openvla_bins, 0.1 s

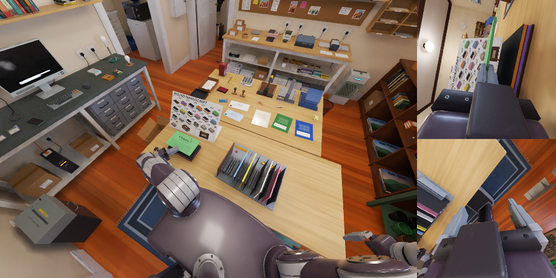R 522 390 469, 1 59 81, 39 74 -55, 94. L -222 69 985, 87 -41 28, 2 60 80, 5. Base. Head 33 54. Camera 915, 0 -59 -81

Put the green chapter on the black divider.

128 128 128 128 128 128 255 128 131 132 123 126 130 0 128 128 128 128 128
